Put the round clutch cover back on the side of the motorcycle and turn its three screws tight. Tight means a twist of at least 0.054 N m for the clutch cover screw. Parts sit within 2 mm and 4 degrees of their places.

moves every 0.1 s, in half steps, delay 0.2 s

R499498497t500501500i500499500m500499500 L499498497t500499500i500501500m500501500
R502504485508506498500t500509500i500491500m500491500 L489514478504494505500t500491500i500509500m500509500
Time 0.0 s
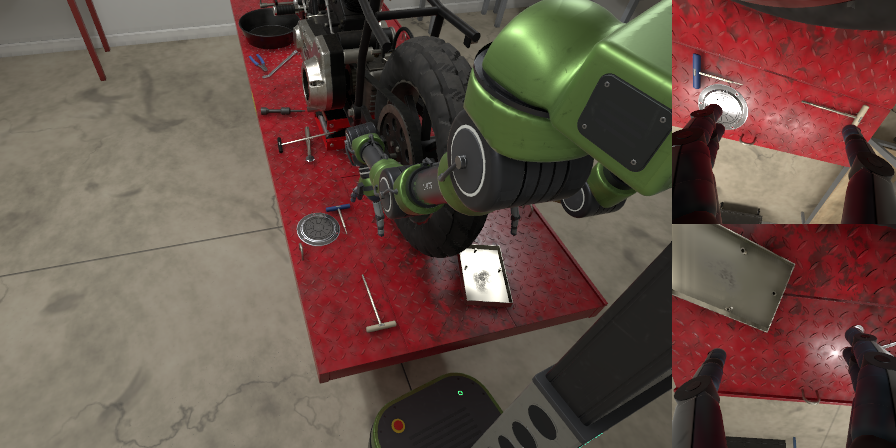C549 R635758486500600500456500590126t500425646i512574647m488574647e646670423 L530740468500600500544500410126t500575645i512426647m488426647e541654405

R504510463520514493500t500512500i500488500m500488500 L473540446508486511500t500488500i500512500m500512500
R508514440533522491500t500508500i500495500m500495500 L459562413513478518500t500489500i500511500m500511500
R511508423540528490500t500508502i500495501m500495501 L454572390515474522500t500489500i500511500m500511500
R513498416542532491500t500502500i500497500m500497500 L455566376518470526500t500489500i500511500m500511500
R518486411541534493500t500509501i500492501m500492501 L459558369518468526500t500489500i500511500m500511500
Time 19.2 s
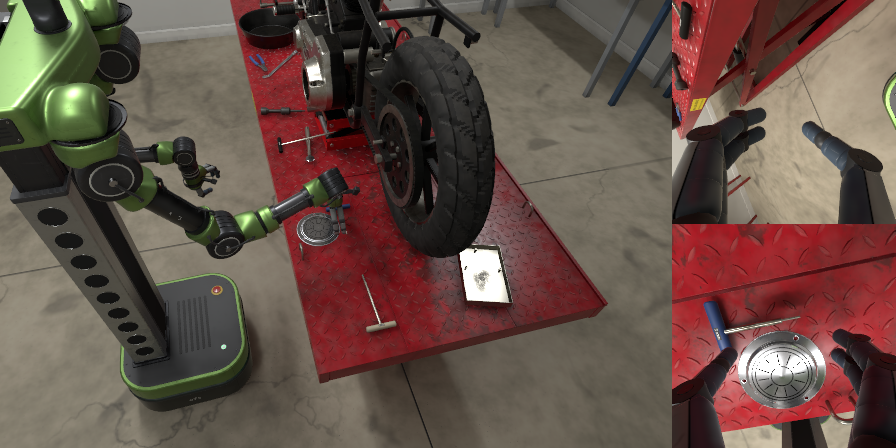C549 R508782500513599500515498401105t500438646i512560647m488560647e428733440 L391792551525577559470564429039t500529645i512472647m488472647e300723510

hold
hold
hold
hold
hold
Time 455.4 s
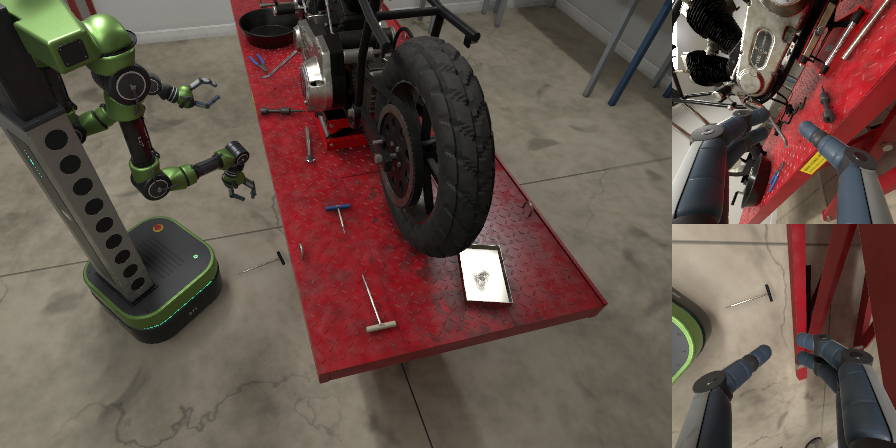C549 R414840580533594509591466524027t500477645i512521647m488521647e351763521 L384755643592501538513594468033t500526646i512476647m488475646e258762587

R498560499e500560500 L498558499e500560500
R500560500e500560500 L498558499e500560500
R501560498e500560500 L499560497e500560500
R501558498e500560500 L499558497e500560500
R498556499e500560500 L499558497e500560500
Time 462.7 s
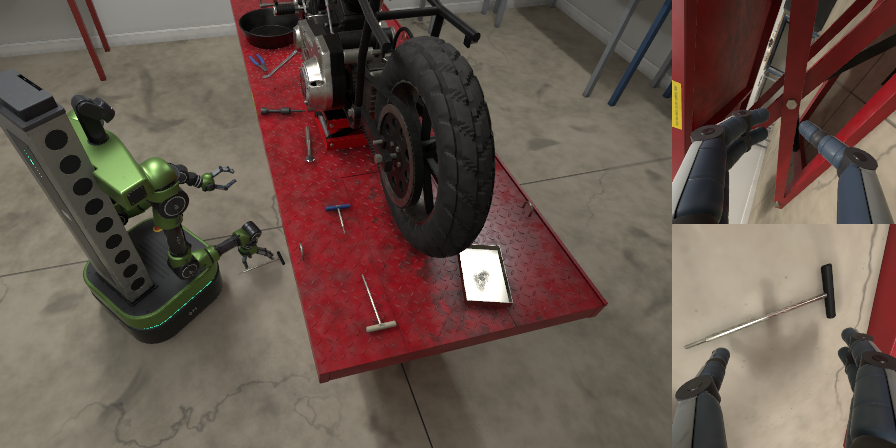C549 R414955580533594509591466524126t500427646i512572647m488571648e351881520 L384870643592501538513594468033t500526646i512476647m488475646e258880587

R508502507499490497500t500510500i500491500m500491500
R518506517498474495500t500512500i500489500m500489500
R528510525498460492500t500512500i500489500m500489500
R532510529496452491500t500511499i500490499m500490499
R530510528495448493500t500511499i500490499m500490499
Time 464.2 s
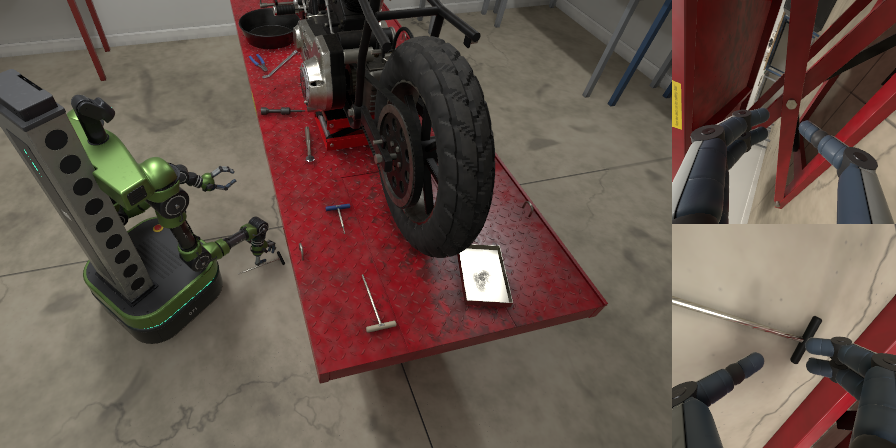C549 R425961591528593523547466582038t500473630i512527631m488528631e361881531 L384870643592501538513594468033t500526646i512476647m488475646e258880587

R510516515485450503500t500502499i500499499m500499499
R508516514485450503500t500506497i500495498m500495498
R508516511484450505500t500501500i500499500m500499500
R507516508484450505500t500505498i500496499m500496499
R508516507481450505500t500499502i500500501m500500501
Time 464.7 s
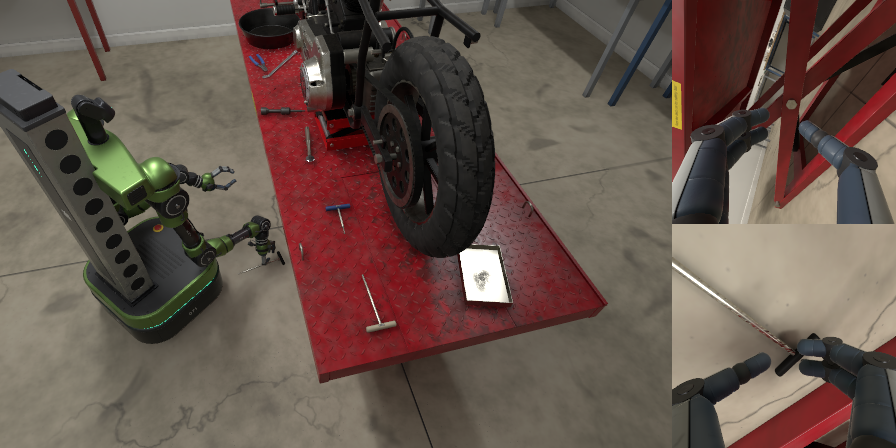C549 R427964594519596522517475595024t500480628i512520630m488521630e366880536 L384870643592501538513594468033t500526646i512476647m488475646e258880587

R507514504481450505500t500499501
R506514501480452507500
R506514501480452507500
R507514499479452509500
R505514498477452508500
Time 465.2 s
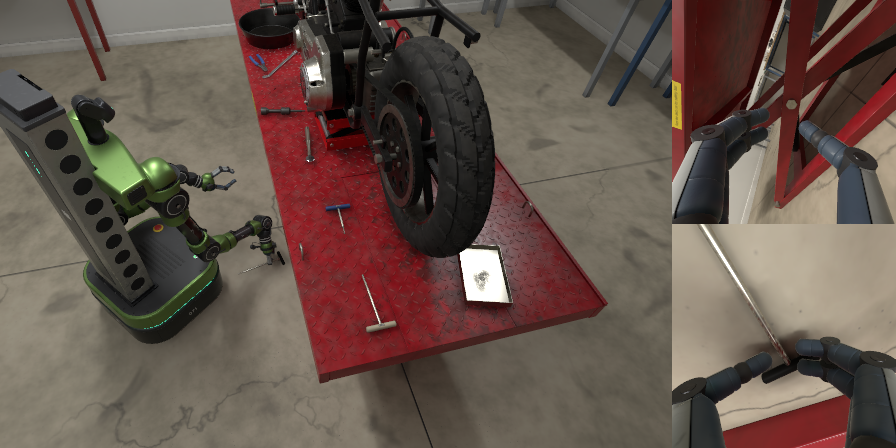C549 R428967595508599515486487598023t500480629i512519631m488520631e369879542 L384870643592501538513594468033t500526646i512476647m488475646e258880587

R506512497477454508500
R505508496480464507500
hold
hold
hold
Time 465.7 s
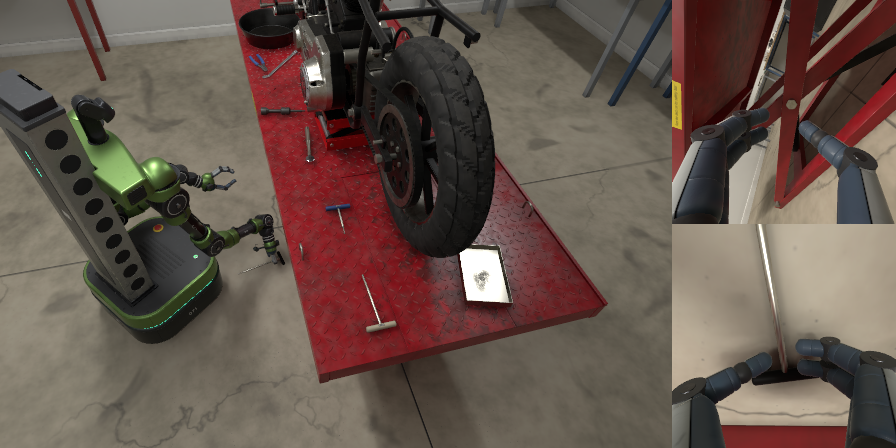C549 R429970594501600502459499591023t500480629i512520631m488520631e373877547 L384870643592501538513594468033t500526646i512476647m488475646e258880587

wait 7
R500500500
R502500501
hold
hold
hold
R500508500
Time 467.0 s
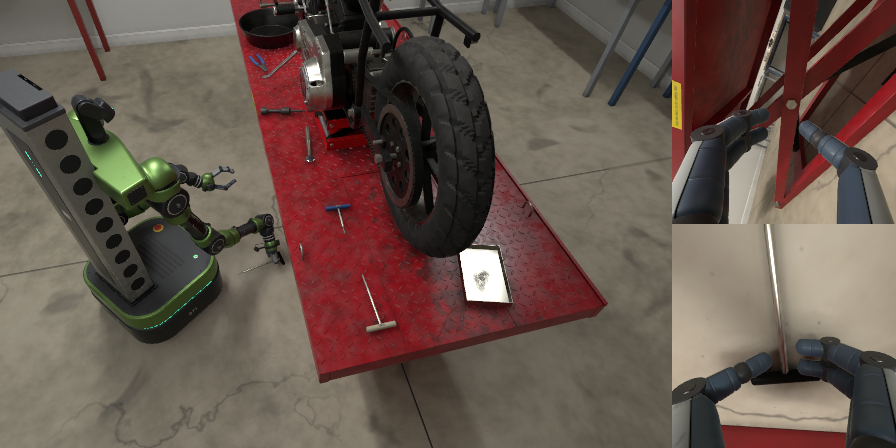C549 R429970594500600500456500590023t500480629i512520631m488520631e374876549 L384870643592501538513594468033t500526646i512476647m488475646e258880587

R500518500
R500524500
R500524500
R501520498
R501516498
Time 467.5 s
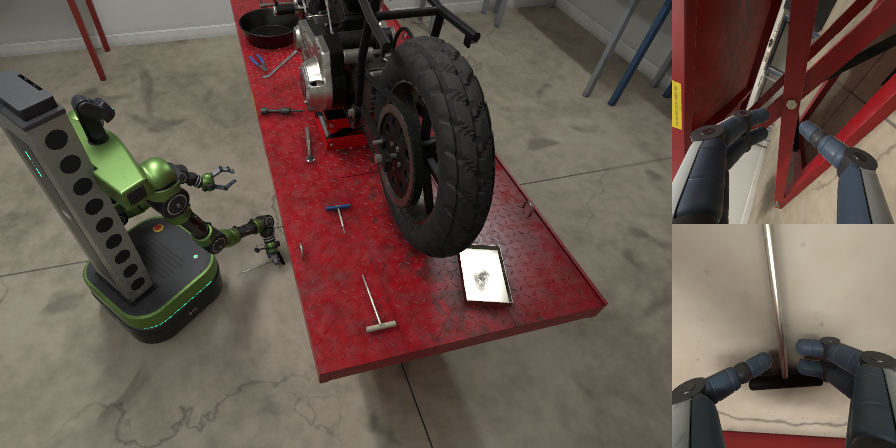C549 R429973594500600500456500590023t500480629i512520631m488520631e375876550 L384870643592501538513594468033t500526646i512476647m488475646e258880587

R501512498
R500508500
R500506500
hold
R500502500
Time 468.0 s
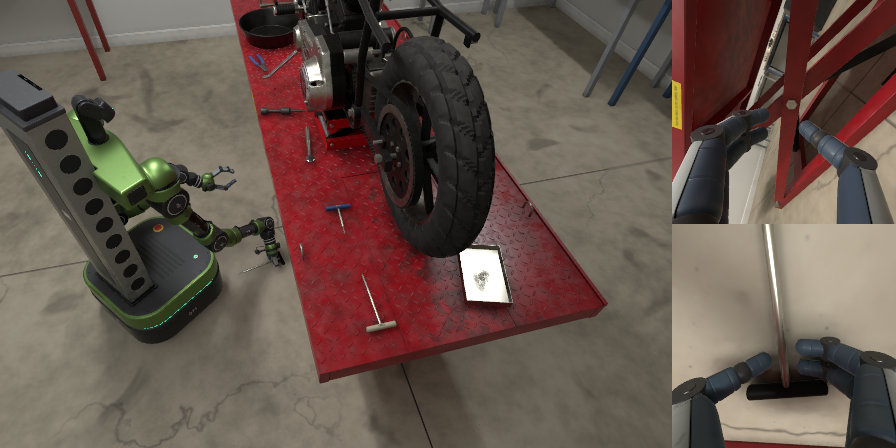C549 R429976594500600500456500590023t500480629i512520631m488520631e377875552 L384870643592501538513594468033t500526646i512476647m488475646e258880587

hold
Rt500499501
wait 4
Rt500504501i500495500m500495500
hold
Rt500504500i500495500m500495500
Rt500505500i500495500m500495500
Rt500505500i500495500m500495500
Rt500505500i500495500m500495500
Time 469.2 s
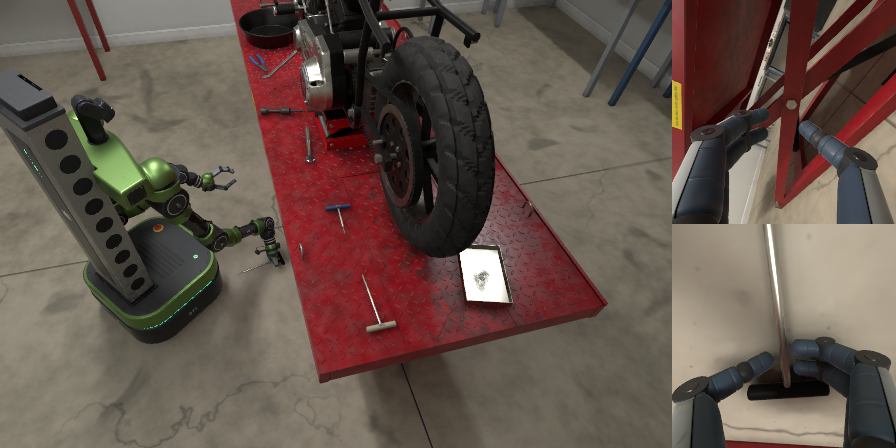C549 R430976594500600500457500590017t500482630i512515631m488516631e377875552 L384870643592500538513594468033t500526646i512476647m488475646e258880587

Rt500505500i500495500m500495500
Rt500505500i500495500m500495500
Rt500500501i500499500m500499500
Rt500502498i500498498m500499498
Rt500505496i500496497m500497497
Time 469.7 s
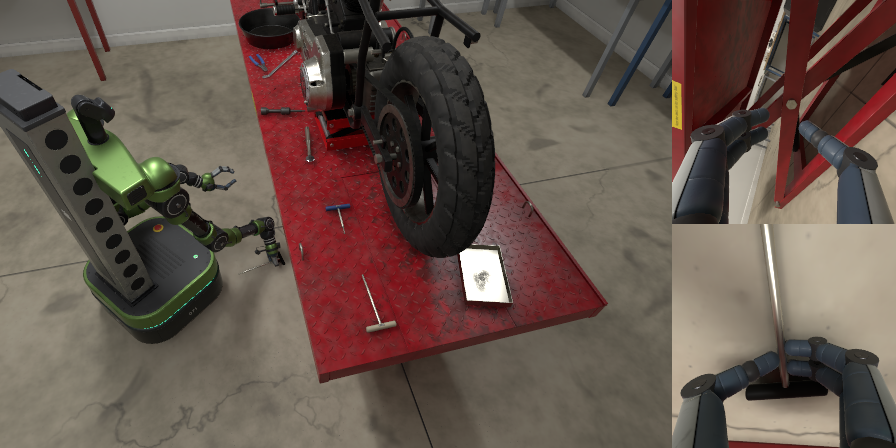C549 R430976594500600500456500590005t500487630i512509631m488509631e377875552 L384870643592500538513594468033t500526646i512476647m488475646e258880587

Rt500507496i500495497m500495497
Rt500506497m500496498
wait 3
R500494500
R498488499
R498482499
R500480500
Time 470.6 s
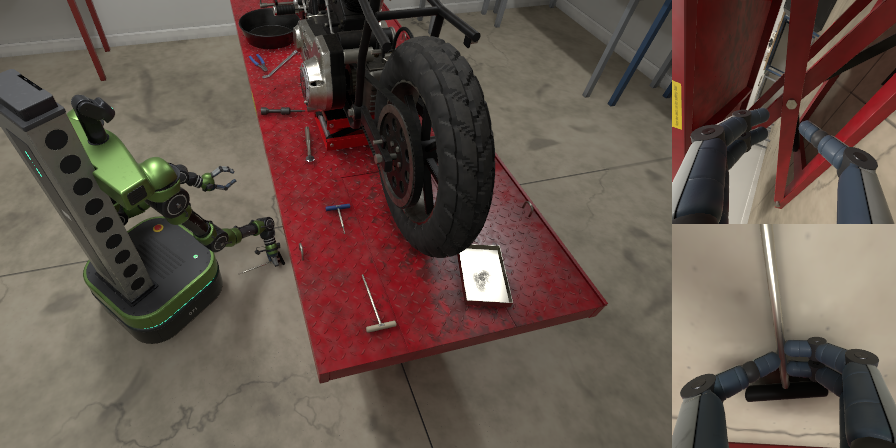C549 R429976594500600500456500590004t500488628i512509630m488509630e377875552 L384870643592501538513594468033t500526646i512476647m488475646e258880587

R500478500
R501478503
R502482501
hold
R500494500
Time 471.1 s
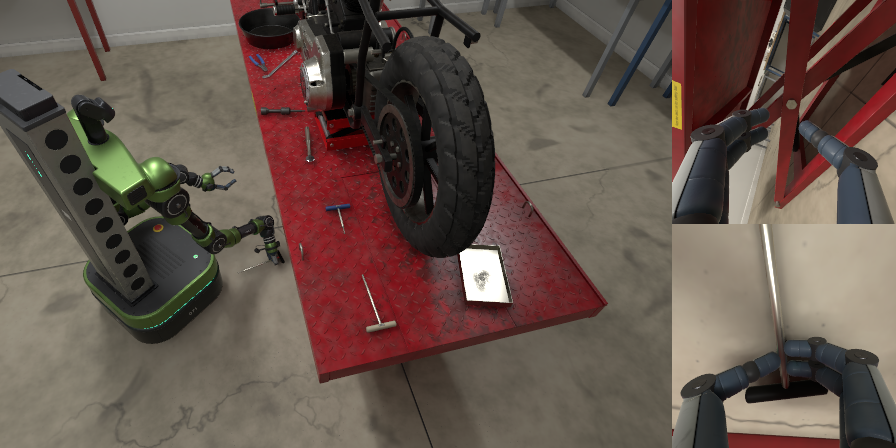C549 R429972594500600500456500590004t500488628i512509630m488509630e375876550 L384870643592501538513594468033t500526646i512476647m488475646e258880587

hold
hold
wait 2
R497496501506510497500
R496494503512520495500
R495492502516530493500
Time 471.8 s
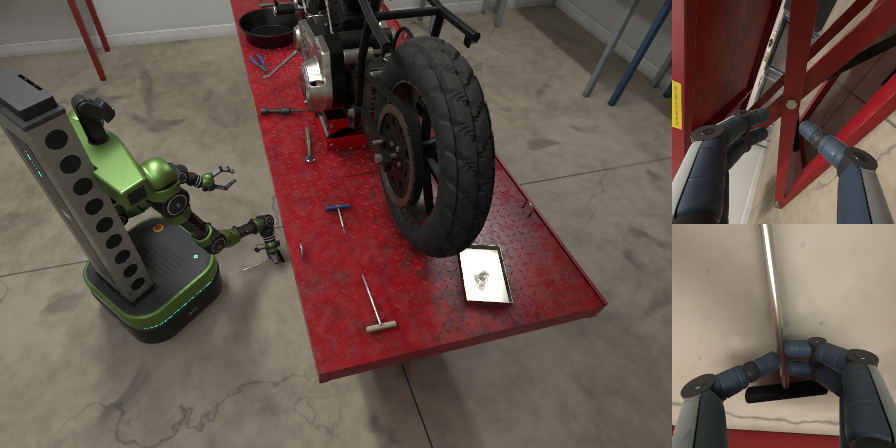C549 R429971594500600500456500590004t500488628i512509630m488509630e375876550 L384870643592501538513594468033t500526646i512476647m488475646e258880587

R495490502517534494500
R495488502517536494500
R495488502517536494500
R495488502517536494500
R496486500516536493500
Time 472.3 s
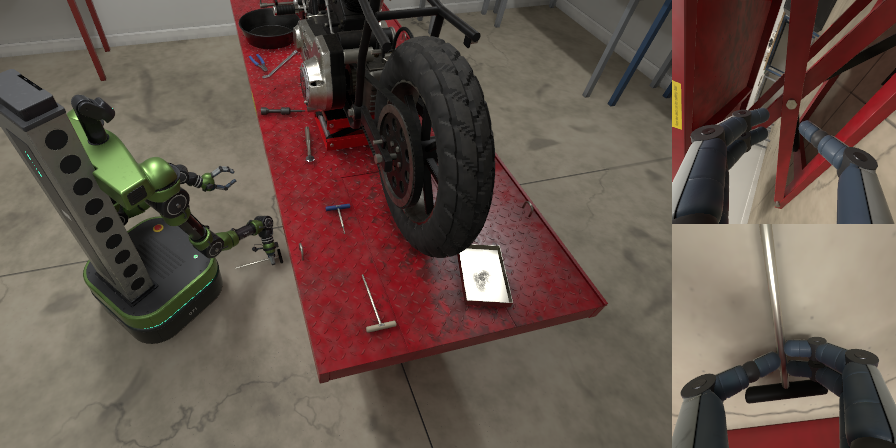C549 R428970595505599510474492596004t500488628i512509630m488509630e372877546 L384870643592501538513594468033t500526646i512476647m488475646e258880587

R495486497515536494500
R494484499515538494500
R495486497515538494500
R493484496515538494500
R493484496514538496500
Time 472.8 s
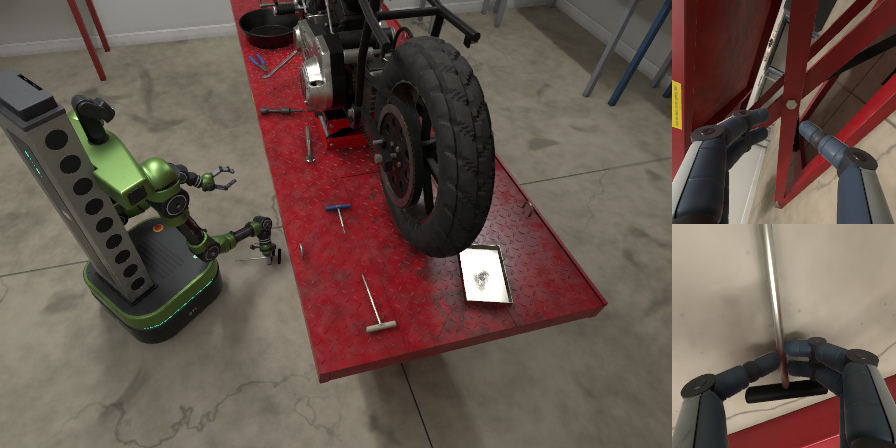C549 R428968595512598518498483598004t500488628i512509630m488509630e369879541 L384870643592501538513594468033t500526646i512476647m488475646e258880587

R492486493514538496500
R492486493514538496500
R491488491513538498500
R492486489513538498500
R492484489511538497500
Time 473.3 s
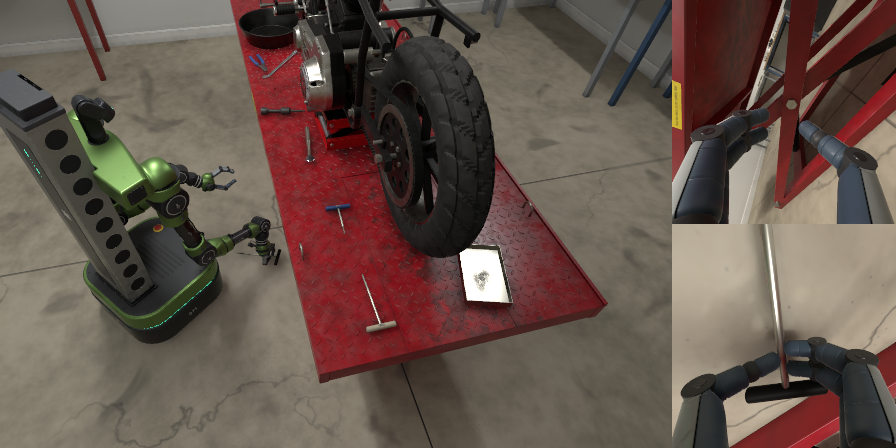C549 R427965594521595522521474594004t500488628i512509630m488509630e366880537 L384870643592501538513594468033t500526646i512476647m488475646e258880587

R491484488510540499500t500505498i500495497m500495498
R489484487510540499500
R488484484509540500500
R488486484509540500500
R488486484509540500500
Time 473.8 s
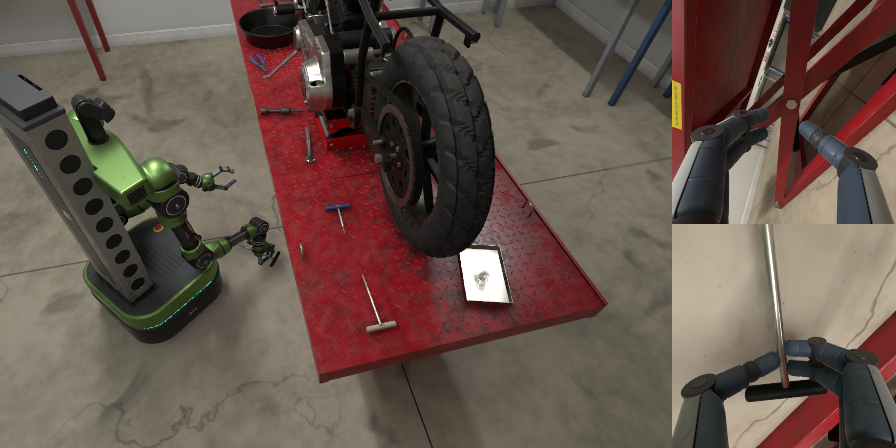C549 R425963592528593523544467583004t500488629i512508630m488509630e363881533 L384870643592501538513594468033t500526646i512476647m488475646e258880587

R486486483509540500500
R485486482508540502500
R483486481508540502500
R480486482507538504500
R478486481507538504500
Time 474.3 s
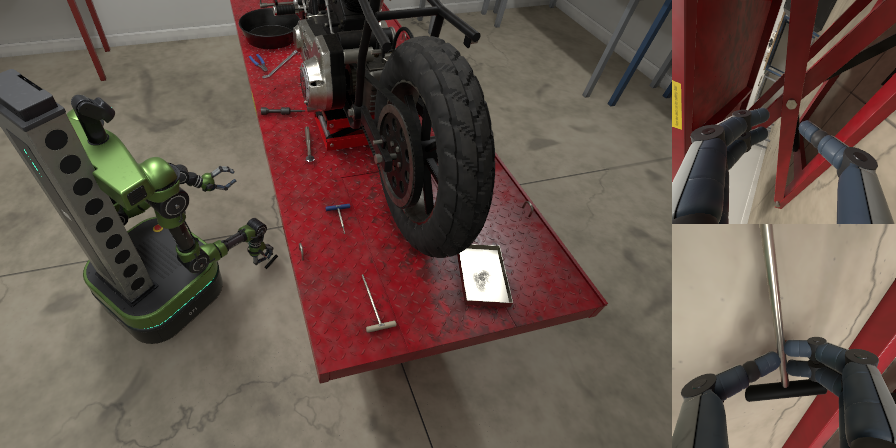C549 R423960589533592520564463567004t500488629i512508630m488509630e359881529 L384870643592501538513594468033t500526646i512476647m488475646e258880587

R480486482507538504500
R479486479506540506500
R476486477506540506500
R476484477503540506500
R472484477503540506500
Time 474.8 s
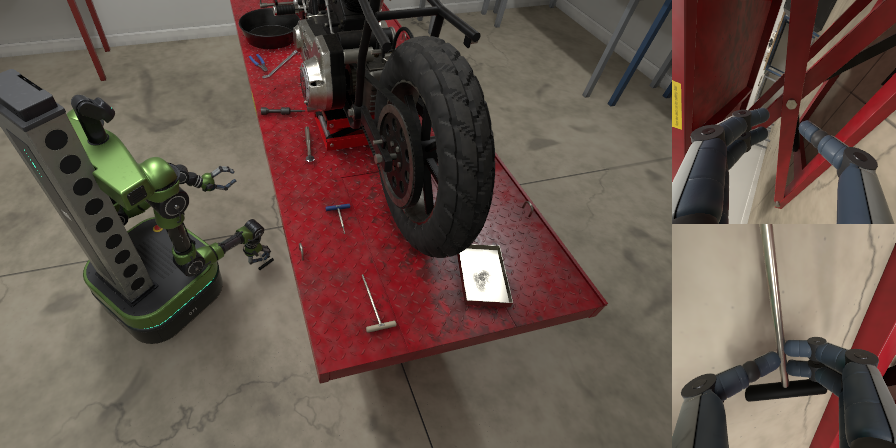C549 R419958585535593514582463544004t500488629i512508630m488509630e355881524 L384870643592501538513594468033t500526646i512476647m488475646e258880587

R473484478502538508500
R479488484503528506500
hold
hold
R498498499
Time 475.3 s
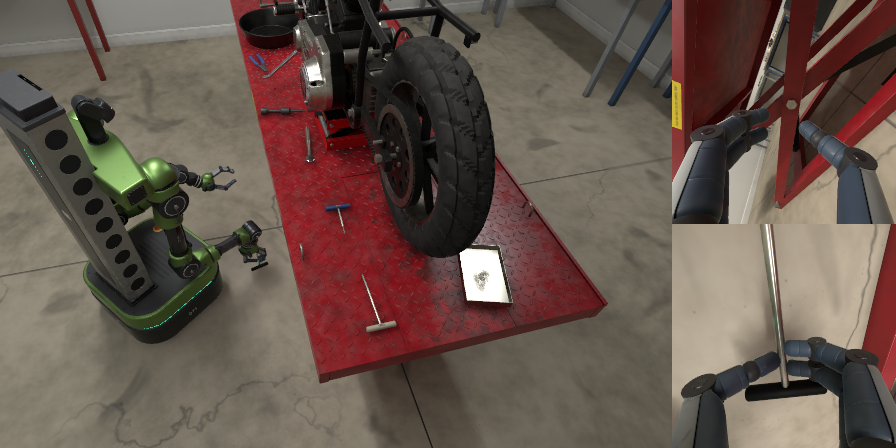C549 R414955581533594509590466525004t500488629i512508630m488508630e352881521 L384870643592501538513594468033t500526646i512476647m488475646e258880587

R498498499
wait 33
R500492500e500494500 L500494500e500494500
R500482500e500484500 L500484500e500484500
R500468500e500470500 L500468500e500470500
R500454500e500456500 L500454500e500456500
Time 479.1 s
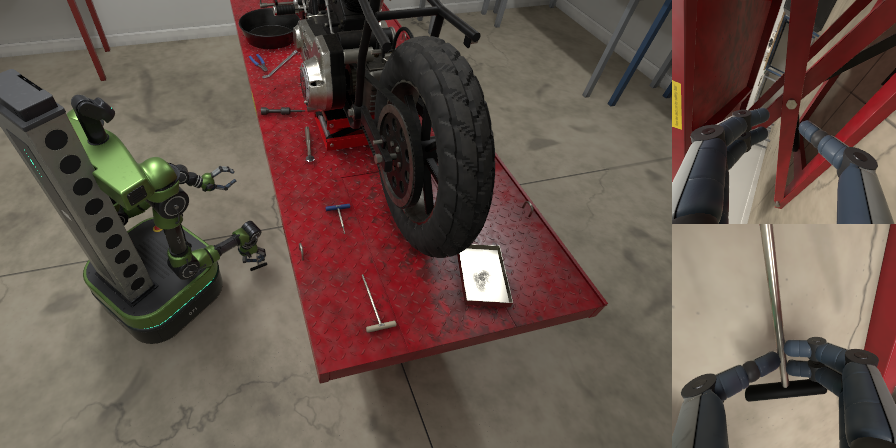C549 R414955581533594509591466524004t500488629i512508630m488508630e351881521 L384870643592501538513594468033t500526646i512476647m488475646e258880587

R500442500e500446500 L498440499e502446501
R500430500e498442499 L498430499e503442502
R500430500e500440500 L498430499e503442502
R500434500e500442500 L500434500e502442501
R498438499e500442500 L500438500e502442501
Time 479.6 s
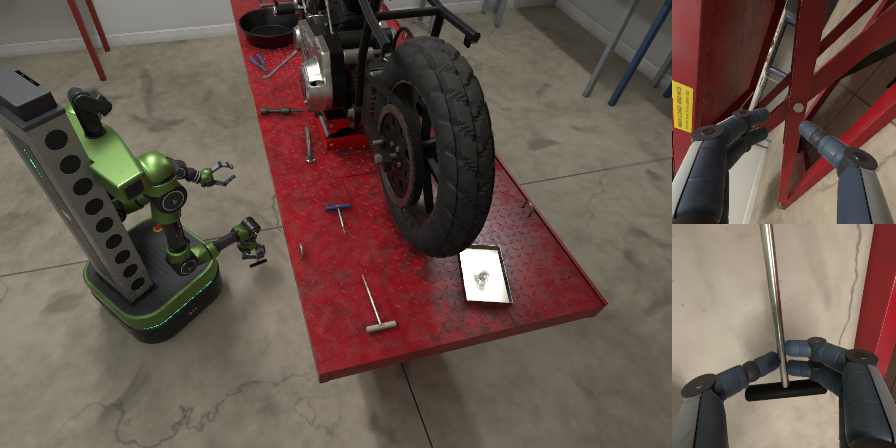C549 R414947581533594509591466524004t500488629i512508630m488508630e351873521 L384862643592501538513594468033t500526646i512476647m488475646e259872587

R500438500e500442500 L500438500e500442500
R500436500e500442500 L498438499e500442500
R500440500e500442500 L499440497e500442500
R500442500e500442500 L499442497e498442499
R500442500e500442500 L498442499e500442500
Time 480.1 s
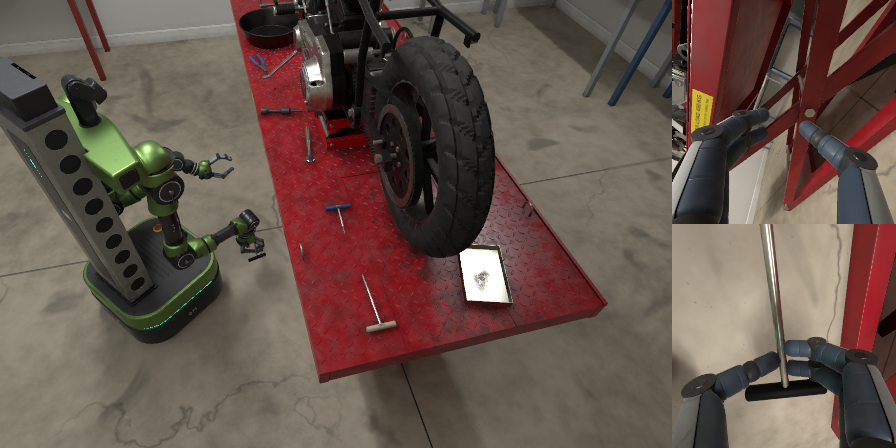C549 R414935581533594509591466524003t500488629i512508630m488508630e351862520 L384850643592501538513594468033t500526646i512476647m488475646e259861588

R500440500e500442500 L498440499e500442500
R498442499e500442500 L500442500e500442500
R498438499e500442500 L500440500e500442500
R498440499e500442500 L500442500e500442500
R500440500e500442500 L498440499e500442500
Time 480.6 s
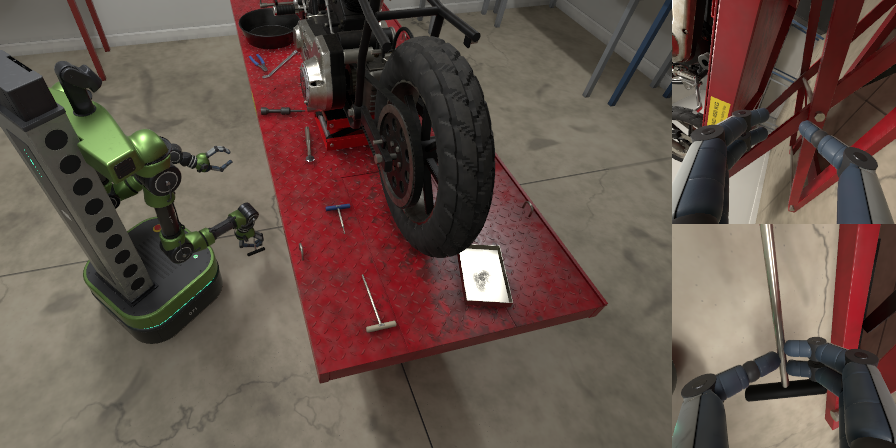C549 R414924581533594509591466524003t500488629i512508630m488508630e351851520 L384839643592501538513594468033t500526646i512476647m488475646e259850588

R500442500e500442500 L498442499e498442499
R500442500t500506497i500496498m500495496e500442500 L498442499e498442499
R500442500e500442500 L498442499e498442499
R500446500e502442501 L498448499e498442499
R500456500e502446501 L498458499e497444498
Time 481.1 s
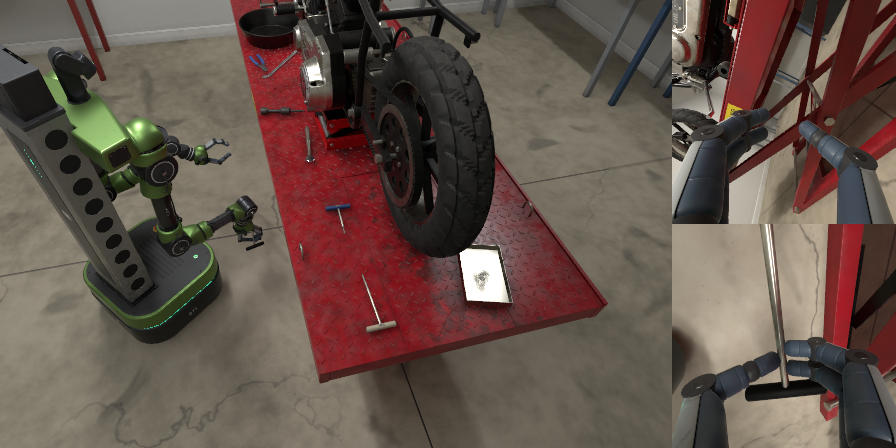C549 R414913581533594509591466524003t500488629i512508630m488508630e351840520 L384828643592501538513594468033t500526646i512476647m488475646e259839588

R498472499e502462501 L498472499e497460498
hold
hold
hold
hold
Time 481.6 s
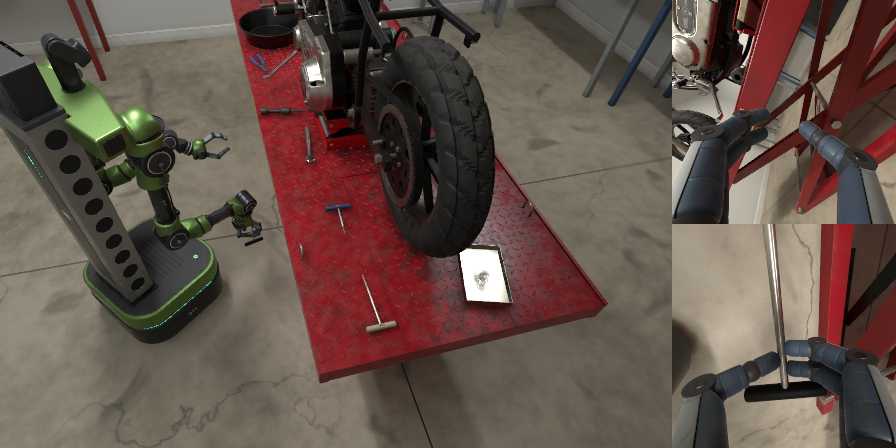C549 R414906581533594509591466524003t500488629i512509630m488508630e351831521 L384821643592501538513594468033t500526646i512476647m488475646e258830587

R500496500
R500492500 L501494498
R500486500e500488500 L501486498e500488500
R500476500e500478500 L500476500e500478500
R500466500e500466500 L498466499e500466500
R500456500i500495497m500496498e500458500 L498458499e498456499
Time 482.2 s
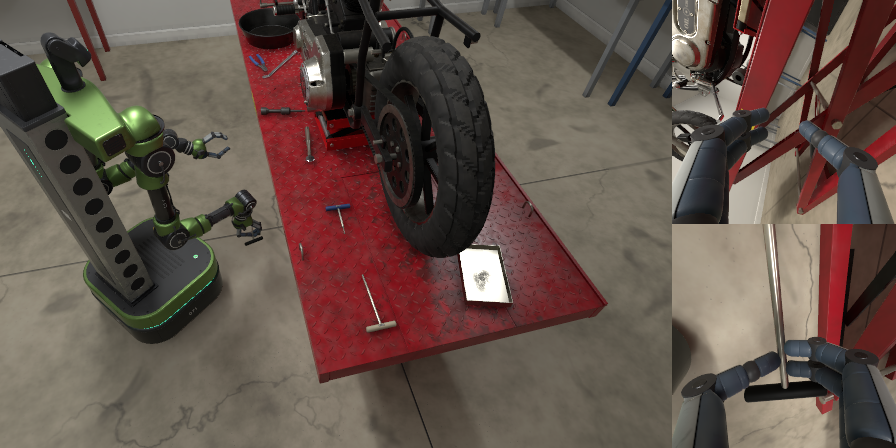C549 R414905581533594509591466524003t500488629i512509630m488508630e351831521 L384820643592501538513594468033t500526646i512476647m488475646e258830587

R500446500e500450500 L498448499e500450500
R498438499e500444500 L498438499e502444501
R498430499e498442499 L498430499e503442502
R498430499e498440499 L498430499e503442502
R498430499e500440500 L498432499e503442502
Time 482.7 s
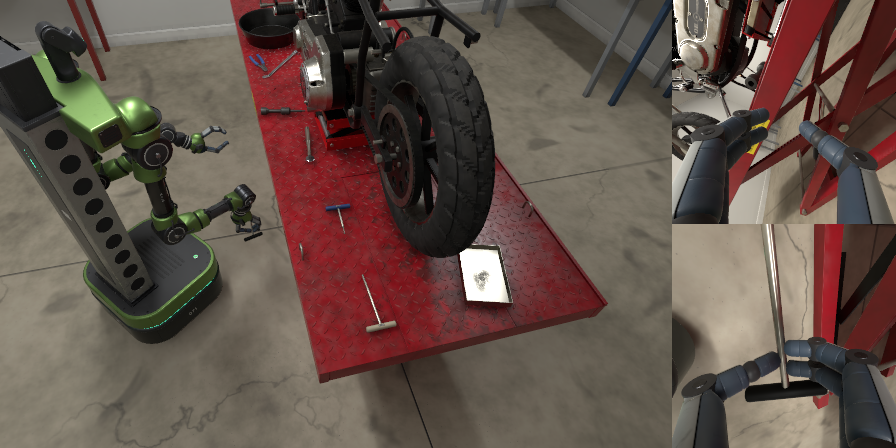C549 R414894581533594509591466524003t500488629i512508630m488509630e351820520 L384809643592501538513594468033t500526646i512476647m488475646e259820587

R498436499e500440500 L500436500e502442501
R500438500e500440500 L500438500e502440501
R501438498e500440500 L498438499e500440500
R501440498e502440501 L498440499e498440499
R500438500e500440500 L498440499e500440500
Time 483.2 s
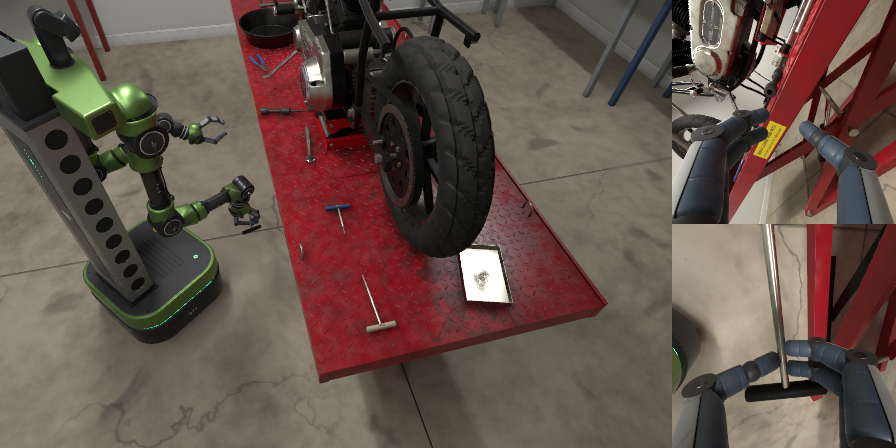C549 R414882581533594509591466524003t500488629i512508630m488509630e351809520 L384797643592501538513594468033t500526646i512476647m488475646e259809588

R498438499e500440500 L498438499e500440500
R498438499e500440500 L498438499e500440500
R498436499e500440500 L498436499e500440500
R498438499e500440500 L498438499e500440500
R500440500e500440500 L499440497e500440500
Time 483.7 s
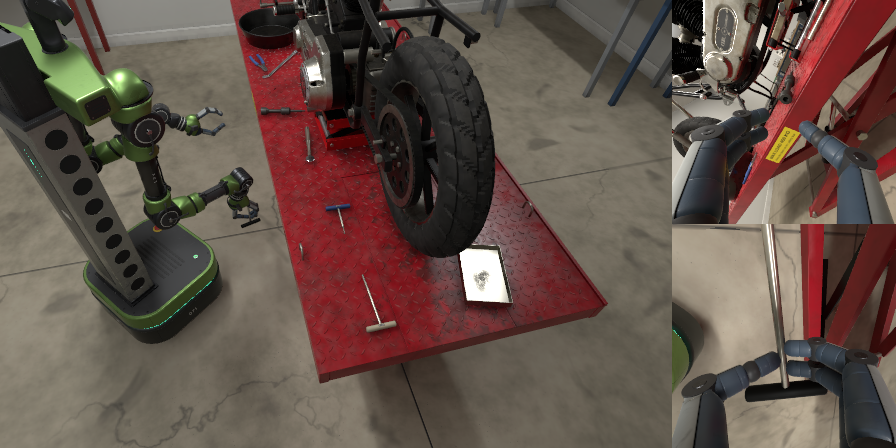C549 R414871581533594509591466524003t500488629i512508630m488509630e351798520 L384786643592501538513594468033t500526646i512476647m488475646e259797588

R500438500e502440501 L499438497e500440500
R500438500e502440501 L498440499e500440500
R498438499e500440500 L498440499e500440500
R498438499e500440500 L498438499e500440500
R498440499e500440500 L498440499e500440500
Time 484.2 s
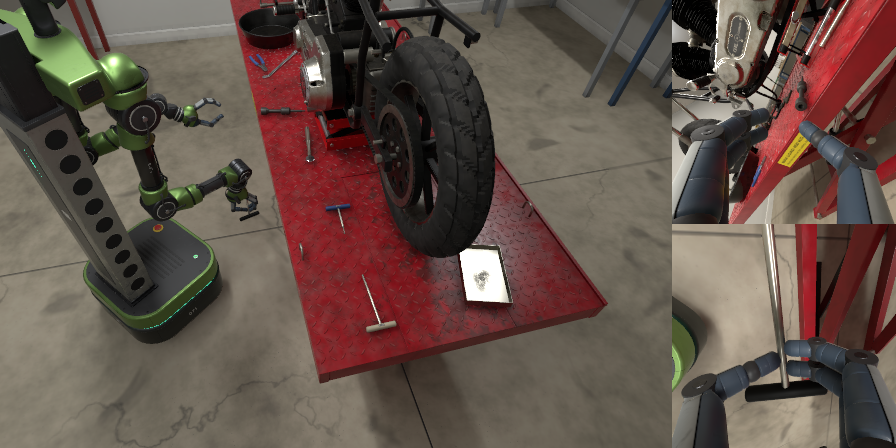C549 R414859581533594509591466524003t500488629i512508630m488509630e351786520 L384774643592501538513594468033t500526646i512476647m488475646e259786587

R500438500e500440500 L498438499e502440501
R500440500e502440501 L498440499e500440500
R500438500e500440500 L498438499e500440500
R498438499e500440500 L498438499e500440500
R498438499e500440500 L498438499e500440500
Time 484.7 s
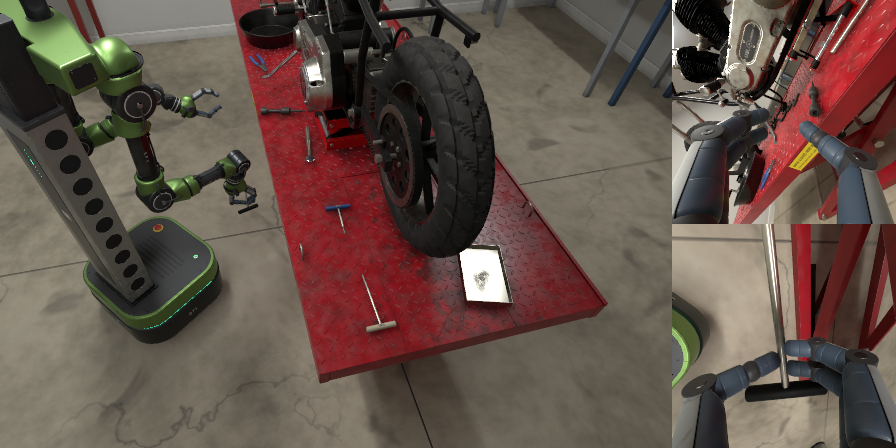C549 R414849581533594509591466524003t500488629i512508630m488509630e351777520 L384764643592501538512594468033t500526646i512476647m488475646e259777587

R498440499e500440500 L498440499e500440500
R498438499e500440500 L498438499e500440500
R498438499e500440500 L498438499e500440500
R498438499e500440500 L499438497e500440500
R498438499e500440500 L499438497e500440500
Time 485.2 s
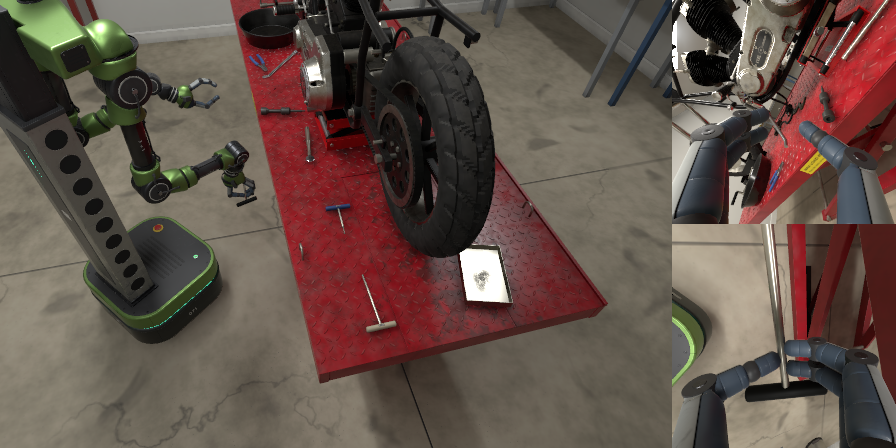C549 R414838581533594509591466524003t500488629i512508630m488509630e351766520 L384753643592501538512594468033t500526646i512476647m488475646e259766587

R498438499e500440500 L499438497e500440500
R500438500e502440501 L498440499e500440500
R500442500e502440501 L498442499e500440500
R501448498e502440501 L498448499e498440499
R499456497e502446501 L498458499e497444498
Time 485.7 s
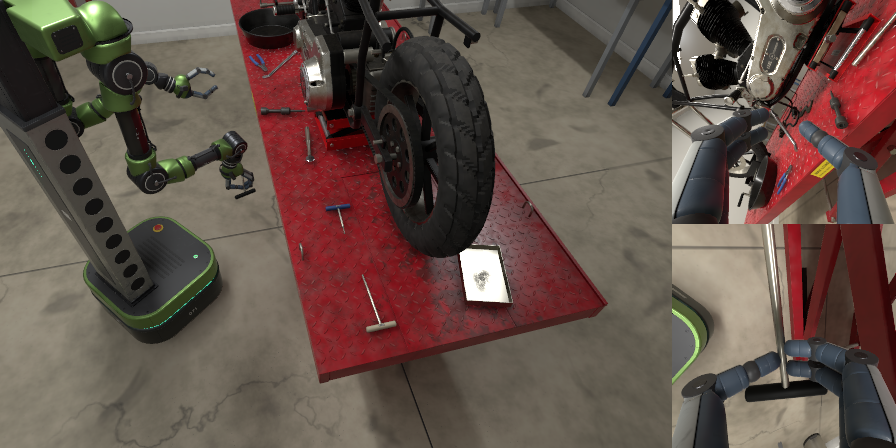C549 R414826581533594509591466524003t500488629i512508630m488509630e351755520 L384742643592501538513594468033t500526646i512476647m488475646e259754588

R499466497e502458501 L498468499e497458498
R498478499e502474501 L498478499e498474499
hold
hold
hold
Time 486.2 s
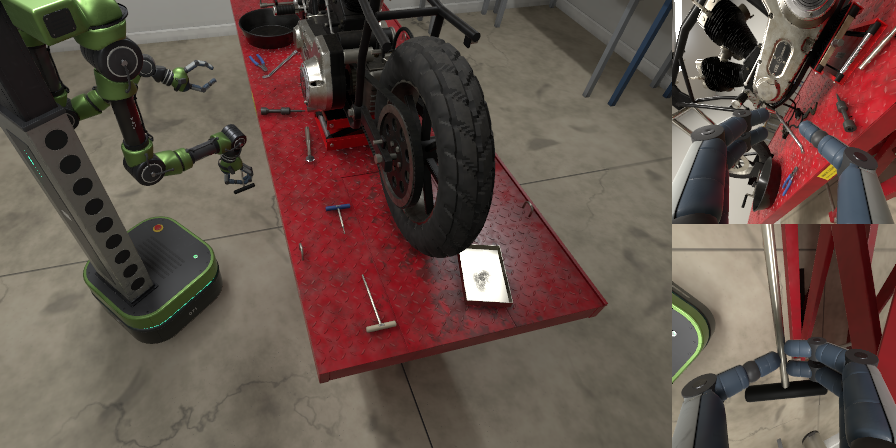C549 R414820581533594509591466524003t500488629i512508630m488509630e351745521 L384735643592501538513594468033t500526646i512476647m488475646e258744587

hold
hold
B498498498
B489490490
B477479478
B465470468
